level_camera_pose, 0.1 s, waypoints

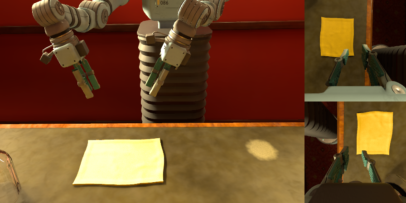R -194 297 693, 31 95 6, 2 6 -100, 37. L 0 296 693, -44 90 6, -2 -8 100, 37. Camera 1271, -1 45 89, 100 2 0
R451574423531595506502506400037 L500574423456590506498492600037

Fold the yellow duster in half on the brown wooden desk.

R451579423530595506501506400037 L500578423457590506499493600037
